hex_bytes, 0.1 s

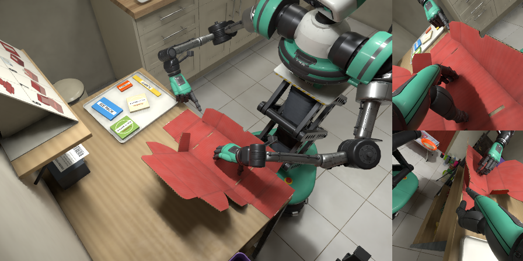R -69 950 879, 1 100 -1, 54 -1 -84, 0, tips 30 83 88, 27 146 94, 5 40 64, -10 38 59, -21 38 55. L 110 949 556, -2 100 0, 63 1 -78, 83, tips 8 2 124, 21 -95 126, 3 -96 125, -13 -97 121, -28 -97 106. Base. Camera 1785, -2 80 60, 100 3 0

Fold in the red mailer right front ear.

8217FE80E7DD80D7C9FFF800800800800800800800800800800800800800800800800800800800800800288800800800800800800800800800800800800800800800800800800
